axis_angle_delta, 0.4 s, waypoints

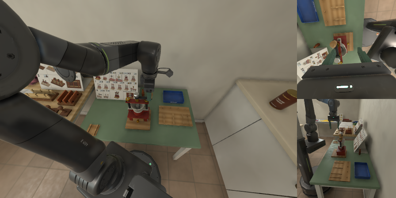R 41 -396 374, 0 0 -100, -42 91 0, 70. Base. Head -61 50. Camera -134 -68 776, 31 -56 -77, -88 -48 0

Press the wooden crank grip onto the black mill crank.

position: -0.7 1.3 0.1; rotation: 0.93 0.37 0.05 0.2
base: 0.0 0.0 0.0
